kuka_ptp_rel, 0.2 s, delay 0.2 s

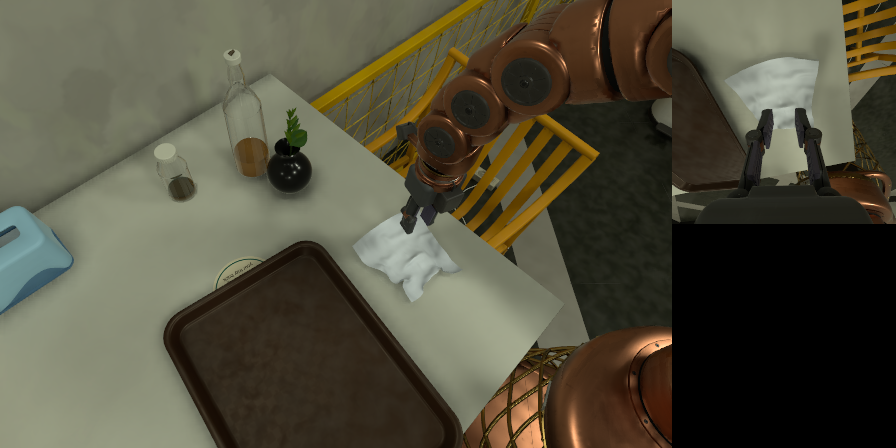R joints -7 8 -2 27 5 16 23, 511 68 101, 1 2 -100, -31 -95 -2, 28. Torso joints 506. Camera 349 450 718, 35 -38 -86, -70 -71 4

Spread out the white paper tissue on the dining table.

PTP_REL {A1 -0.04, A2 0.69, A3 -1.34, A4 -0.12, A5 3.66, A6 -0.64, A7 6.84}
GRIP(15.3)
